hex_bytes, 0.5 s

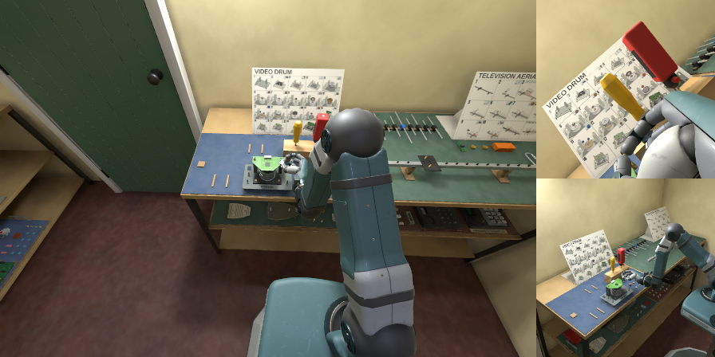R 59 608 563, -73 9 68, 68 0 73, 0, tips 18 38 106, 19 56 107, 7 45 63. Base. Head 10 53. Camera 729, 0 80 60, 100 0 0

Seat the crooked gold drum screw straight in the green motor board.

7C77AD8528368447FDFF6800800800800800800800800800800800800800800
